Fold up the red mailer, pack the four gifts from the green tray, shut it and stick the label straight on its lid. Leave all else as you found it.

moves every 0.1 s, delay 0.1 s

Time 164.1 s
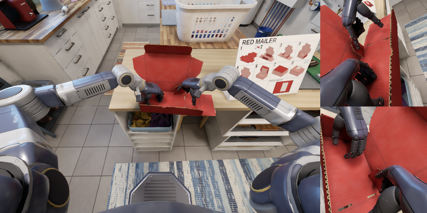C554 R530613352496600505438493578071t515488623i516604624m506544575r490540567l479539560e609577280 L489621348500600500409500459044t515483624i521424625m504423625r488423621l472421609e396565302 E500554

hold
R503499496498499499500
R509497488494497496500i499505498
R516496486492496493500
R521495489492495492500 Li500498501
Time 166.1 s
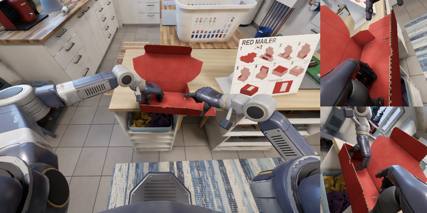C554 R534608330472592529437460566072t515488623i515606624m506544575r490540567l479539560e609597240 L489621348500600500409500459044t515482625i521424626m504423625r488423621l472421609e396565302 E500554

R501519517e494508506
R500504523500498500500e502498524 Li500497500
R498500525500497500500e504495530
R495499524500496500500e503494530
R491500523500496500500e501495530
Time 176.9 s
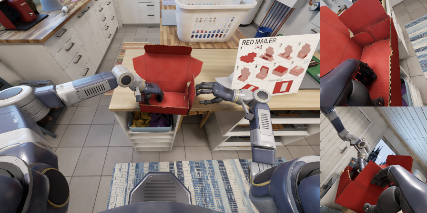C554 R541604342426564517437424515062t515509625i521585625m504587625r488588621l472589609e588614261 L489621348500600500409500459044t515483625i521423626m504423625r488423621l472421609e396565302 E500554

R480496504500494500500 Lm499500500
R481502503500496500500
R481509502i500504500
R483514501500500497500 Li501498500
R485517500499500493500 Lt501499500
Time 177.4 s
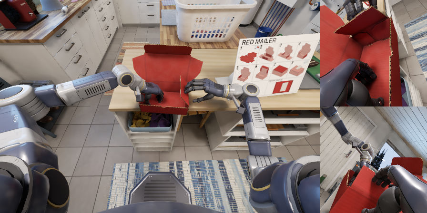C554 R531605344425565513436424511066t515507625i521590625m504587625r488588621l472589609e586614265 L488621348500600500409500459044t515483625i521423625m503423625r488423621l472421609e396565302 E500554

R489517500498500489500i500498500e505495503
R492516500498500485500i500497500e510491506
R496512500498500482500 Lm501500500
R499509500497500481500m500499501 Li500499500
R500506500498500486500 Lt502500500
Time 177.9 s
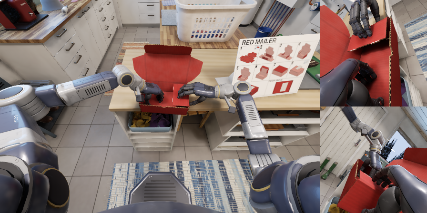C554 R529612344443582510419442513066t515507625i521588625m504588625r488588621l472589609e591610268 L489621348500600500409500459044t515483625i521423625m504423625r488423621l472421609e396565302 E500554

Ri500498500m500498501
hold
Rm500498500 Lt501500500i499500500
Rm500498500
R500502500499500499500t500501500m500499500r500498500
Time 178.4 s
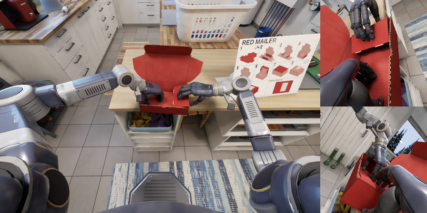C554 R529613344450586509415449514065t515507625i521587625m504587626r488588621l472589609e592609269 L489621348500600500409500459045t515483624i521423625m504424625r488423621l472421609e396565302 E500554

R500504501499500494500t500504500r500495500l500497500 Li500501500
R499507502498499487500i500499500m500500499r500495500
R498510503497498483500t500504500r500495500l500497500 Lt502499500
R498511503497498482500t500504500r499500500l500496500 Lm499500500
R500509503498498484500t500504500l500496500e508480519
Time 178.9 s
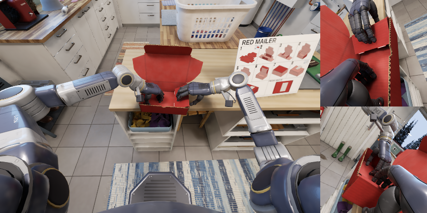C554 R529616345471595505405470514061t515511625i521587625m504587625r488584621l472585610e595603275 L489621348500600500409500459045t515483624i521423625m504424625r488423621l472421609e396565302 E500554

R502506504498498487500t500504500m500500501l500496500 Li500501501m499500501
R504505505498499489500t500504500l500496500
R504504505499499489500t500504500l500496500 Li500502501
R504504505499499489500l500496500 Lm500499500
R503504505499499489500t500503500l500501500
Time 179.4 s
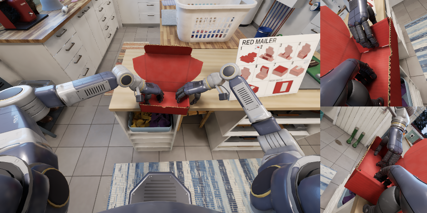C554 R531618347490600501401490511056t515517625i521587625m504588626r487585621l472579609e597594283 L489621348501600500409501459044t515483624i521423626m504424626r488423621l472421609e396565301 E500554

R504504505499500489500t500503500
R504504505499499490500t500503500 Lt502499501i500501500
R503503504499499493500t500503500
Rt500503500l500501500 Lt503498501
Rt500503500
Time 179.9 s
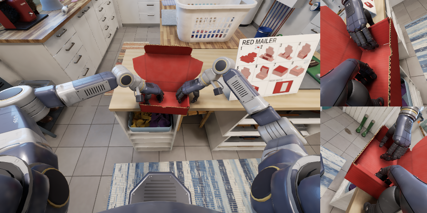C554 R533619349507600499401507510051t515521625i521587625m504588626r487585621l472581609e596589288 L489621348501600500409501459044t515483625i521423626m504423625r488423621l472421609e396565301 E500554

Rt500503500 Li500502499
Rt499503500l500501500
Rt499503500
Rt500503500 Lt502499500i500499500
Rt500503500l500501500 Lm501501500
Rt500503500
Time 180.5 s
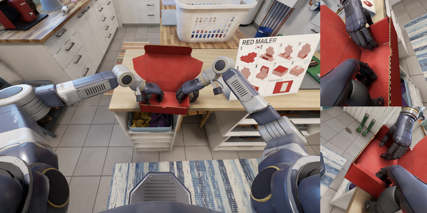C554 R533619349507600499401507510047t515526625i521587625m504588626r487585621l472582609e596589288 L489621348500600500409500459043t515482625i521425625m504423625r488423621l472421609e397564302 E500554

Rt500503500
Rt500503500l500501500
Rt500503500
Rt500503500 Lt502500500i500498501
Rl500501500
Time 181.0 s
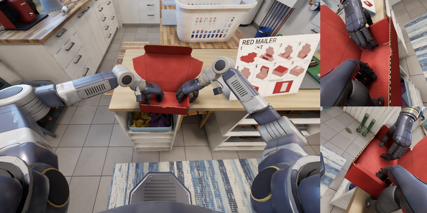C554 R533619349507600499401507510042t515531625i521587625m504588626r487585621l473584609e596589288 L489621348500600500409500459043t515482624i521425625m504423625r488423621l472421609e397564302 E500554

Rt500502500
Rt500502500 Li500497500
Rt500499499i500498500l500501500
Rt501509496i500492500m500496499r500498500 Lt501500500
Rt502522491i500485500m500492499r501496500l500499500 Li499497500m499500500
Rt504533483i499478498m500488498r501494500 Li499496501
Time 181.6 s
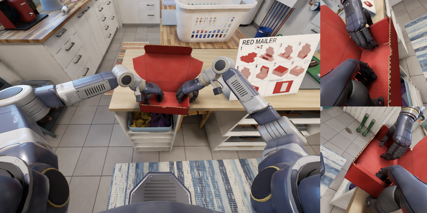C554 R533620349507600499401507510028t516541621i521583625m504584625r487583621l473585609e596589288 L489621348500600500409500459043t515483624i521425625m504424625r488423621l472421609e396565301 E500554

Rt503526486i499480497r500494500
Rt503523487i499480496m500492498r500495500l500499500 Lt502500501i500496501m500499501
Rt503522488i500481496m500493499r500495500l500499500
Rt503522488i500482496m500494499r500495500
Rt503521489i500486497m500494500r500495499l500499500 Li500495501
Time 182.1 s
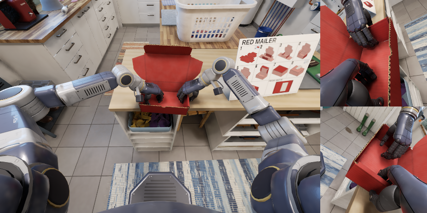C554 R534620349507600499401507510006t516551618i521570624m504573623r488575621l473583609e596589288 L488621348500600500409500459043t515483624i521425625m504424625r488423621l472421609e396565301 E500554

Rt503521488i500488497m500495499r500495499
Rt503522488i500487497r500496500l500499500
Ri500486497m500496499r500497500 Li501494500m500498500
R495500499500500500500t504523487r500497500l500499500
Rm500496499r500496499
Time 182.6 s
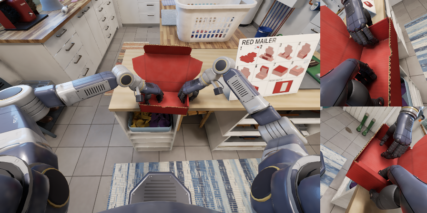C554 R534620349507600499401507510005t516551619i521570625m504571623r488571621l473582609e596589288 L488621348500600500409500459045t515483625i521423625m504423625r488423621l472421609e396565301 E500554

Rt504524486i499485496m500495499
Rl500499500
Rt504525485
Li500497501
Rl500499500
Li500498501
Lt502499500
Rl500499500 Lm500501500
hold
L499501500500500500500i500498500
Rl500499500 Lt502498500
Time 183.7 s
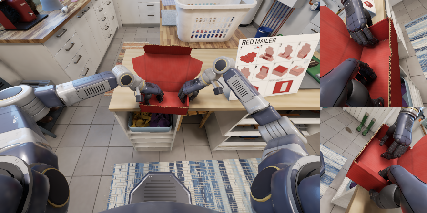C554 R534620349507600499401507510004t516551620i521570625m504571624r487571621l473579609e596589288 L488621348500600500409500459045t515483625i521423626m504423625r488423621l472421609e396565301 E500554

Ri500483495m500493498 Lt500499500
Rt503524485l500499500 Lt499500500i500501500
Rl500499500 Li500502500
L500500499t499500500
Li500502500
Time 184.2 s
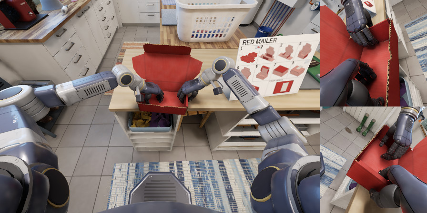C554 R533620348507600499401507510004t517553620i521571625m504571624r487571621l473578609e596589288 L489621348500600500409500459044t515483625i521423626m504424625r488423621l472421609e396565301 E500554

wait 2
R500503499 Lt500504500i500496500m500496500r500496500l500496500
R500504499 L500498498
R500505499 L499483497l500497500
R501506499 L499466496
R501507499 L500458495500499500500e497474501
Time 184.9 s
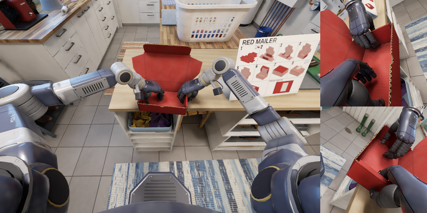C554 R533620349506600500401506510004t517553620i521571625m504571624r487571621l473578609e596589288 L488613347500600500409501459051t515486625i521420626m504420625r488420621l472417609e395561301 E500554

Rt503523486l500499500 L502461493500496500500
R500507499 L506476490501490499500
L510492488503485498500
L511500487503482497500
L512500487503482497500
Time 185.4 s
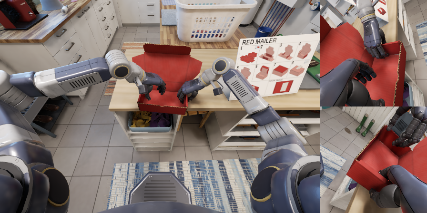C554 R533620349506600500401506510004t517553620i521571625m504571624r487571621l473577609e596590288 L493601342503600505421505438052t515486625i521420626m504420625r488420621l472417609e395551301 E500554

L512501487503482498500
L512501487503481498500
Rt502523486m501492497l500499500 L511500488503481497500
L511500487503481497500e521500514
L512501487503482497500e526500516
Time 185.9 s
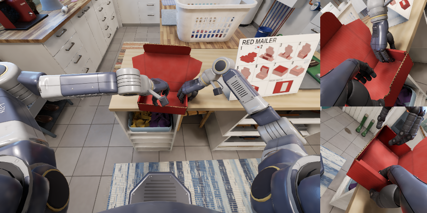C554 R533620349506600500401506510004t517552620i521571625m504571624r487571621l473576609e596590288 L498601336505599511445512418052t515486625i521420626m504420625r488420621l472417609e402549307 E500554

L512500487504482497500e530502517
L512500487504481497500e533502517
L512501487503482498500
R501507499t504525484i499482495m500494499l500499500 L515500489502484498500
L520500492502487498500
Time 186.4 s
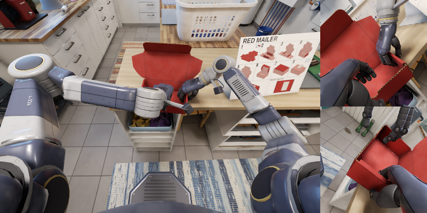C554 R533618349506600500401506510004t517553620i521571625m504571624r487571621l473576609e596589288 L506599329505598520478520405052t515486625i521420626m504420625r488420621l472417609e420549315 E500554

L528503495501492499500
L535505499e542502508
L539505501e540500505
Rt503524485m500493498l500499500 L536505501e537500502
R500507499 L522504499
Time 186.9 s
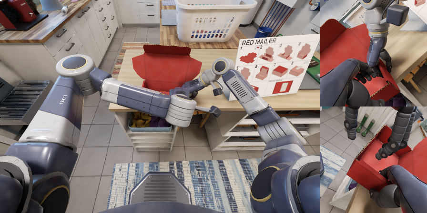C554 R533620349505600500401505510004t517553620i521571625m504572624r487571621l473575609e596590288 L525602329504598520482520404052t515486625i521420626m504420625r488420621l472417609e443552319 E500554

hold
L499500500
hold
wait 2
L499501500
L498501501
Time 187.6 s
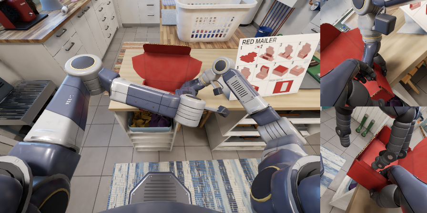C554 R533620349505600500401505510004t517553620i521571625m504572624r487571621l473575609e596590288 L525602329504598520482521404052t515486625i521420626m504420625r488420621l472417609e444552319 E500554

hold
hold
hold
L498504502
L497508504
L497509503
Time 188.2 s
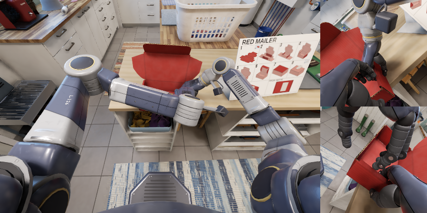C554 R533620349505600500401505510004t517553620i521571625m504572624r487571621l473575609e596590288 L525604330504598520482521404052t515486625i521420626m504420625r488420621l472417609e443553319 E500554

L498509501
L499509500
L499512499
L499515500499500501500
L499517500
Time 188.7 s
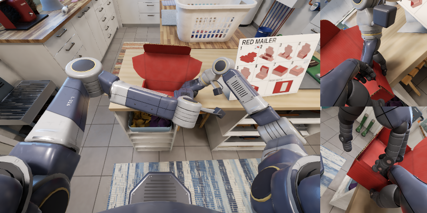C554 R533620349506600500401506510004t516553620i521571625m504572624r487571621l473575609e596590289 L525605331506597523482524405052t515486625i520420625m504420625r488420621l472417609e444555320 E500554

Li501500500
hold
L498516501
hold
Li502501502
hold
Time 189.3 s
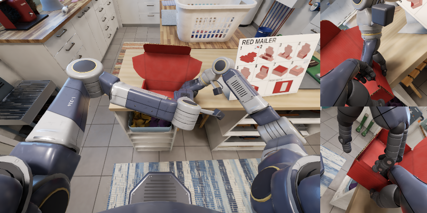C554 R533620349506600500401506510004t516553620i521571625m504572624r487571621l473575609e596590289 L525606331506597524482525405052t515487625i521419625m504420625r488420621l472417609e444555320 E500554

L497512500t500496500i501505502m500504500r500504500l500504500
L490498498495502502500t500495500i500505501m500505500r500505500l500505500e489491500
L480482496496503502500t500495500m500505500l500505500
L467475495t500495500i499506499m500505500r500504500l500505500
L457477494t500496499i500504499m500501499l500503500e457485493
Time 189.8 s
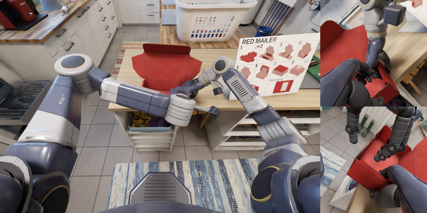C554 R533620349505600500401505510004t516553620i521571625m504572624r487571621l473575609e595589288 L516599329505598521479522405041t515481625i521425626m504425625r488425621l472423609e434551318 E500554

L453482495499502501500t501485497i500509498m500504499e447487489
R500506499 L453484496498505501500t500497499i500502500m500501500e441490482
R500502499 L453485496497508502500t500490498i500505499m500504500e437492474
R500499501 L452486496496511502500t499507502i500497501m500500501e434495463
R500498510500498499500 L452485496496513502500e434498453
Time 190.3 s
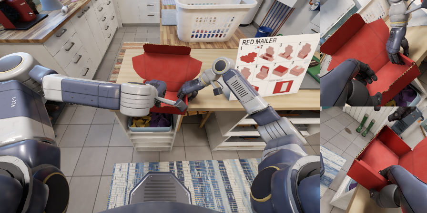C554 R533620349506600499401506510004t516553620i521572625m504572624r487571621l473575609e596589288 L491590327505599516468517407026t516472623i521431624m504429625r488426621l472425609e402546306 E500554

R500499521500496499500 L453485496496513502500
R499500525500495499500t504524484l500499500 L453485496496513503500t500503500m500499500
R499500526501495500500 L453486496496513503500
R501501526501495500500 L453486496496513502500
R501501526500495500500l500498500 L453486496496513502500e475514450
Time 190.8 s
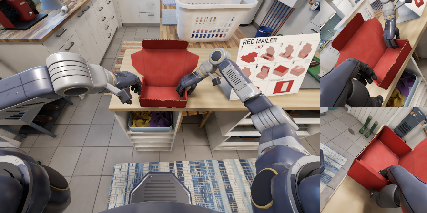C554 R534619363507600500400507500004t517553620i521572625m504572624r487571621l473574609e589583298 L463580325504600508444508418036t515479624i521428625m504428625r488426621l472425609e376551277 E500554

R500500526500495500500 L453486496496513503500
R500501524501495499500 L453486496496513503500
R500501514 L454486496496513503500
Rl500498500 L457487495496513502500
R501500499501500500500 L474492496497508502500e498500492
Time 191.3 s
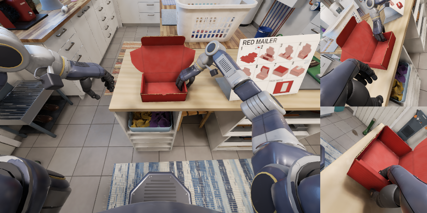C554 R534619372507600500400507494004t517553620i521572625m504572624r487571621l473571609e581577305 L439573323502600501426502433036t515479624i521428625m504427625r488426621l472425609e370559259 E500554

L492498498
hold
hold
L501501499500500500500
hold
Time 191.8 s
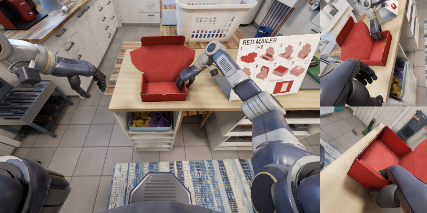C554 R534619372507600500400507494004t517553620i521572625m504572624r487571621l473571609e581577305 L438572323500600500426500433036t515479624i521428625m504427625r488426621l472425609e370558258 E500554

Rt501513493i500490498m500496499r500498500
Rt500501500i500499500m500499500r500501500
Rt500498500i500501500m500502500r500502500l500502500
Rt500497500i500503500m500503500r500503500l500503500
Rt500497500i500503500m500504500r500504500l500505500 L500501499
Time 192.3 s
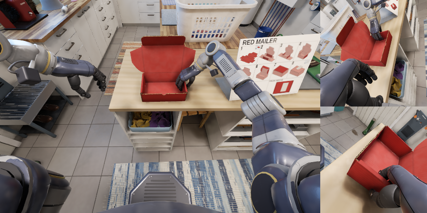C554 R534619372507600501400507494009t517550620i521574625m504574624r487573621l473572609e581577305 L438572323500600500426500433036t515479624i521428625m504427625r488426621l472425609e370558258 E500554

Rt499485502i500508500m500508500r500508500l500508500
Rt499474504i500509500m500508501
Rt499475503i500504500m500504501r500503500l500502500
Rt499482502i500498500m500499501r500498500
Ri500495500m500495500r500495500
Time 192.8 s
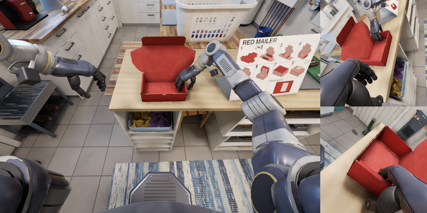C554 R534619372507600501400507494043t515524624i521581625m504581625r487580621l473578609e582577305 L438572323500600500426500433036t515479624i521428625m504427625r488426621l472425609e370558258 E500554

R498495497500502502500t500495500i500494500m500494500
R494483494500504505500
R493471493500505506500e509493498
R494461493500504504500
R498459489500504502500
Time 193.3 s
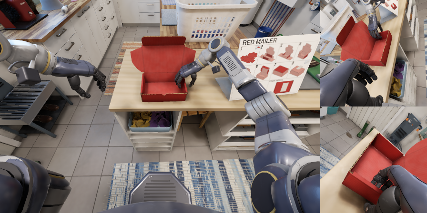C554 R530605369500600501400500501042t515519624i521576625m504575625r487576621l473578609e585575304 L438572323500600500426500433036t515479624i521428625m504427625r488426621l472425609e370558258 E500554

R503462483500506500500
R511468475500510500500
R517474466499514500500e530502477
R520479461499517501500e533504471
R521480461500518501500
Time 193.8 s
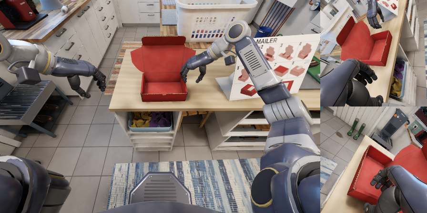C554 R538589353500600501403500525042t515519624i521576625m504575625r487575621l473578609e598575294 L438572323500600500426500433036t515479624i521428625m504427625r488426621l472425609e370558258 E500554

R521480461500518500500
R520480461499517500500
R520480462499517500500
R520480462499517500500e521493471
R520480461499517500500
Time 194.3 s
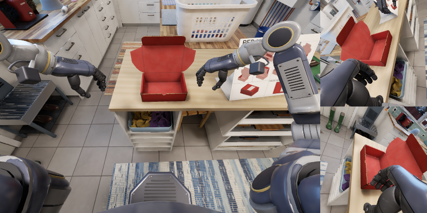C554 R547579335500600501415499552042t515519624i521576625m504575625r487575621l473578609e611576277 L438572323500600500426500433036t515479624i521428625m504427625r488426621l472425609e370558258 E500554

R520479461499517500500
R516484470499513500500
R507493485499506500500
hold
hold
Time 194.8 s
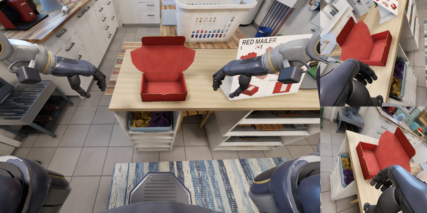C554 R553572323500600500426500567042t515519624i521576625m504575625r487575621l473578609e616573268 L438572323500600500426500433036t515479624i521428625m504427625r488426621l472425609e370558259 E500554

R500501500500500500500
B500499500
B501496500
B502491499
B503486498
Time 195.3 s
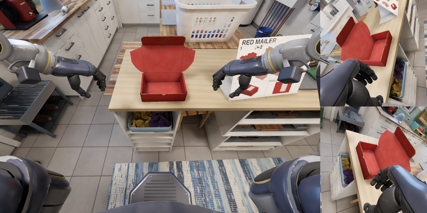C554 R554572323500600500426500567042t515519624i521576625m504575625r487575621l473578609e617573269 L438572323501600500426500433036t515479624i521428625m504427625r488426621l472425609e371558259 E500554

B504482498
B505478497
B505473496
B506469496
B507465496
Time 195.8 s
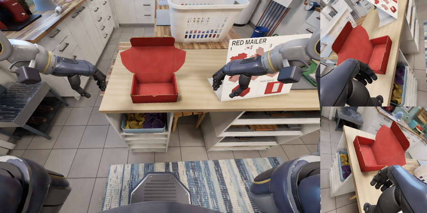C554 R554572323500600500426500567042t515519624i521576625m504575625r487575621l473578609e616573268 L438572323500600500426500433036t515479624i521428625m504427625r488426621l472425609e370558259 E500554

B508460495
B509456494
B510453494
B511450494
B511446493
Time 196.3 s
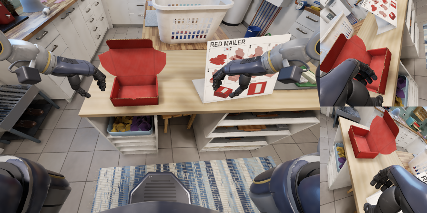C554 R554572323500600500426500567042t515519624i521576625m504575625r487575621l473578609e616573268 L438572323500600500426500433036t515479624i521428625m504427625r488426621l472425609e370558259 E500554

B512443493
B512441492
B513438492
B513435492
B514433492
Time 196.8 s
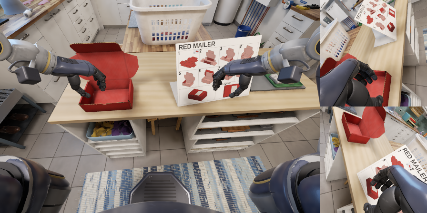C554 R554572323500600500426500567042t515519624i521576625m504575625r487575621l473578609e616573268 L438572323500600500426500433036t515479624i521428625m504427625r488426621l472425609e370558259 E500554

B514432491
B514430491
B514428491
B515427490
B515427490
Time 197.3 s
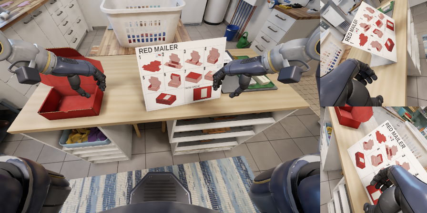C554 R553572323500600500426500567042t515519624i521576625m504575625r487575621l473578609e616573268 L438572323500600500426500433036t515479624i521428625m504427625r488426621l472425609e370558259 E500554

B515427491
B515426491
B515426490
B515427490
B514428491
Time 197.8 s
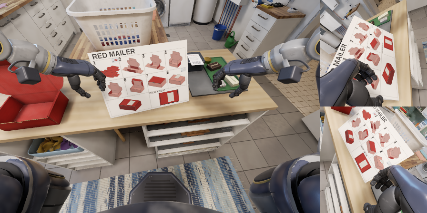C554 R553572323500600500426500567042t515519624i521576625m504575625r487575621l473578609e616573268 L438572323500600500426500433036t515479624i521428625m504427625r488426621l472425609e370558259 E500554

B514429491
B514430491
B514432491
B514434492
B513436492
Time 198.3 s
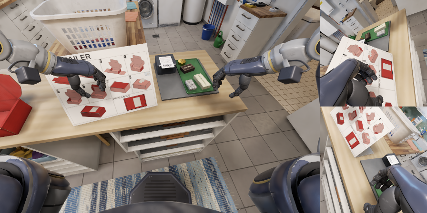C554 R553572323500600500426500567042t515519624i521576625m504575625r487575621l473578609e616573268 L438572323500600500426500433036t515479624i521428625m504427625r488426621l472425609e369558259 E500554

B513438492
B512441492
B512444493
B511447493
B510450494
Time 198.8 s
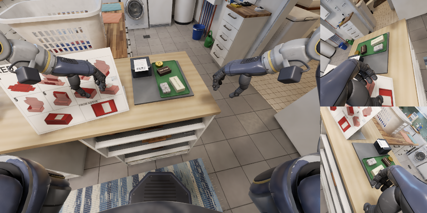C554 R553572323500600500426500567042t515519624i521576625m504575625r487575621l473578609e615573268 L438572323500600500426500433036t515479624i521428625m504427625r488426621l472425609e369558259 E500554

B509453494
B509457495
B508462495
B507466495
B506470496
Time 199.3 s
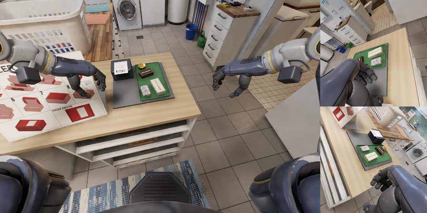C554 R553572323500600500426500567042t515519624i521576625m504575625r487575621l473578609e614573268 L438572323500600500426500433036t515479624i521428625m504427625r488426621l472425609e368558258 E500554

B506474497
B505478497
B504483498
B502488499
B501492499
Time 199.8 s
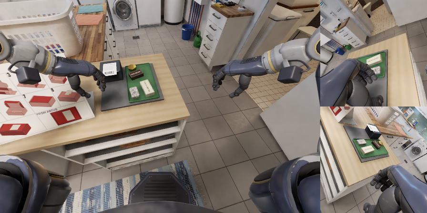C554 R553572323500600500426500567042t515519624i521576625m504575625r487575621l473578609e615573268 L438572323500600500426500433036t515479624i521428625m504427625r488426621l472425609e369558258 E500554

hold
hold
hold
hold
hold
